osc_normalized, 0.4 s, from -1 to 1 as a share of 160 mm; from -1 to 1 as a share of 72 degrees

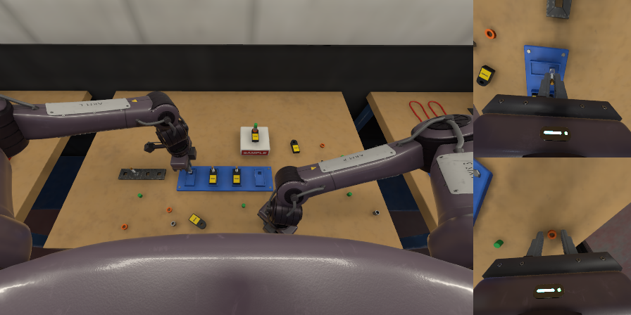R 247 -119 19, 0 0 -100, -71 -71 0, 35. L 450 180 71, 0 0 -100, 100 1 0, 8. Base. Head 0 60. Camera 123 0 701, 50 0 -86, 0 -100 0

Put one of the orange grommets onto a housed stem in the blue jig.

[0.000, 0.000, -0.020, 0.000, 0.000, 0.000, 1.00, 0.001, -0.002, -0.054, 0.000, 0.000, 0.000, 1.00, 0.000, 0.000, 0.000, 0.000, 0.000]
